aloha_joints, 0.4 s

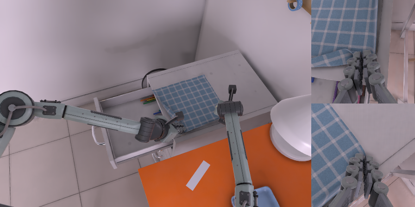R joints 94 28 -103 52 -95 57 31, 837 -254 139, 50 -2 -87, -5 -100 -1, 3. L joints 108 6 -122 83 -106 38 66, 697 -116 141, 58 -30 -76, -46 -89 0, 2. Torso joints 159. Camera 296 -208 962, 48 24 -85, 43 -90 -1
[1.894, 0.100, -2.136, 1.443, -1.858, 0.660, 1.145, 0.02, 1.643, 0.488, -1.801, 0.902, -1.650, 0.994, 0.532, 0.02, 0.159]

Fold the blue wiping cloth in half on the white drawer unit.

[1.894, 0.102, -2.136, 1.451, -1.857, 0.661, 1.145, 0.26, 1.643, 0.487, -1.804, 0.898, -1.655, 0.991, 0.530, 0.26, 0.159]
